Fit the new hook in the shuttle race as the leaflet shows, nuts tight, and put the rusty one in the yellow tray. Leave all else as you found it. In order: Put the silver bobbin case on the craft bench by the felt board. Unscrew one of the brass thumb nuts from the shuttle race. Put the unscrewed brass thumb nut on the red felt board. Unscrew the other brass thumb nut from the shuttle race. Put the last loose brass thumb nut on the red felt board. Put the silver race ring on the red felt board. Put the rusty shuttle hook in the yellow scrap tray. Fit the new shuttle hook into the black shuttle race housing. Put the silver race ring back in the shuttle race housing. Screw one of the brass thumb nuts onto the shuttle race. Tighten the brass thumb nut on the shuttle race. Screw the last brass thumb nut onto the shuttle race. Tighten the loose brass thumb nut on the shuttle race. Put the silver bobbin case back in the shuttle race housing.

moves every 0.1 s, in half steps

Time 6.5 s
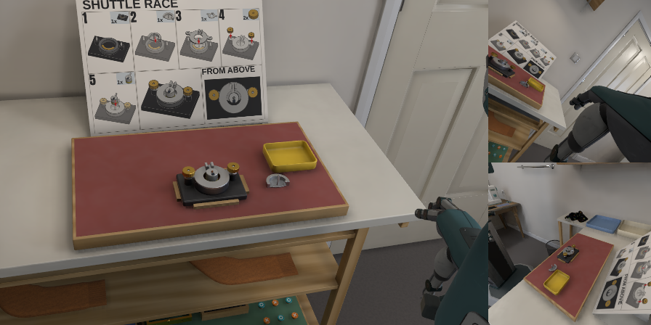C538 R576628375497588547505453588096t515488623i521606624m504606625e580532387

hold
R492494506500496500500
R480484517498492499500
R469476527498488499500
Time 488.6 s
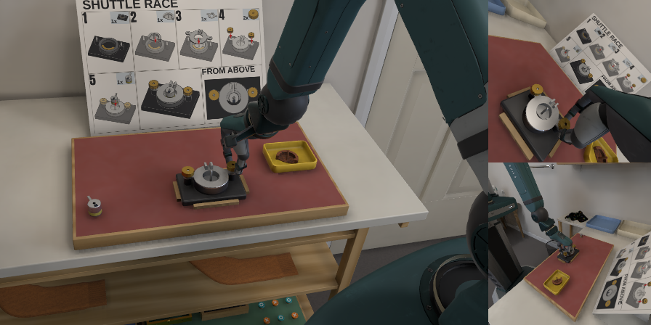C538 R506648443499600500457500591009t513529624i516562626m507544564e538515385

R504500499491536524500t507515496m500501499
R504500499493536525500
R504502499494536527500
R504502499496536528500
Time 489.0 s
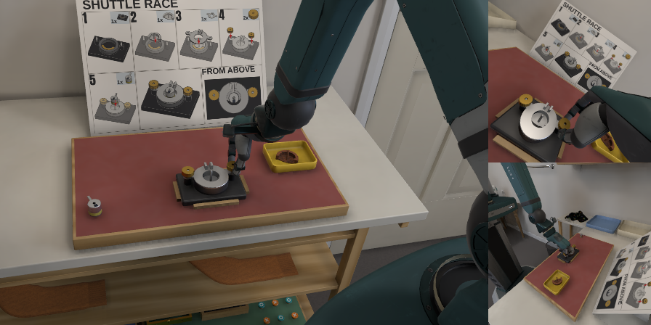C538 R506648443484599497479500598009t513529624i516562626m507545563e539515386

R502502499497536530500
R502502499499532527500
R502502499500524523500
R501502498500514513500
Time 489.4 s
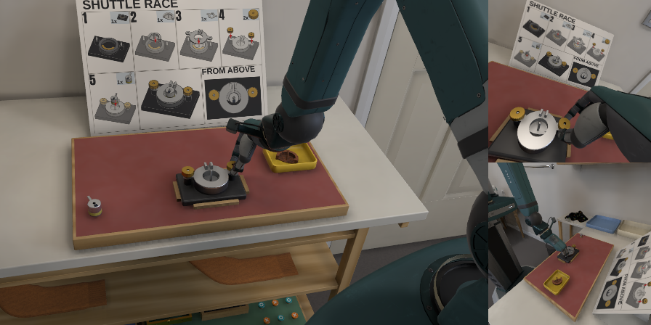C538 R506648443465594501502500600009t514529624i516562626m507545563e539517388

R498500499
hold
Rt507515496
Rt505512497i501488496
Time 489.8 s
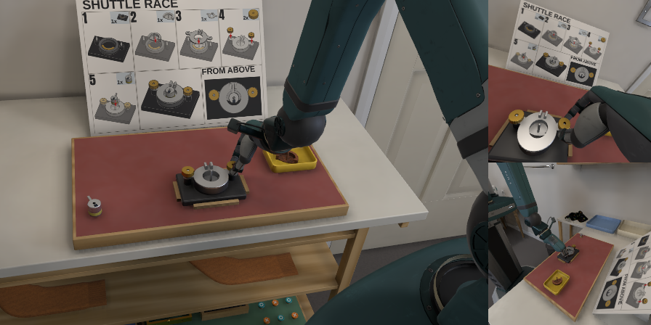C538 R507648443461592502506500600009t514530624i516562626m507545563e539517388

Rt502504499i500496499
Rt499499500i500501500
Rt500497500i501503500
Rt500495500i500505500
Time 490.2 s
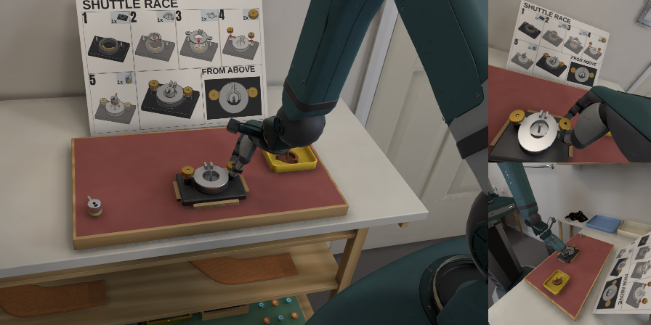C538 R506648443461592502506500600013t513527624i516565626m507545563e539517388

Rt501491500i500509500m500499505
Rt502494500i500507500m500499506
Rt502498500m500500506
Rt501501500i500500499m500500506
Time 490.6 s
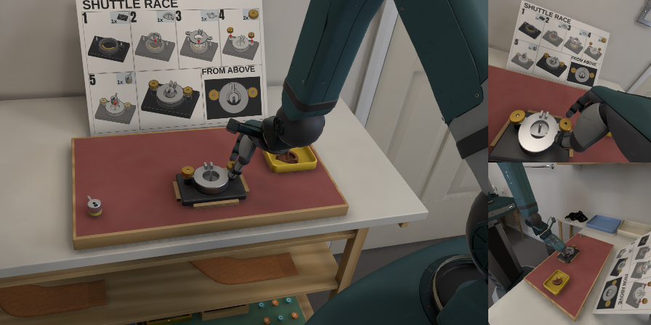C538 R506648443461592502506500600022t515521624i516572626m507544569e539517388

Rm500500505
R500500500501498498500m500499505
R498500501501488488500
R495498503501474475500
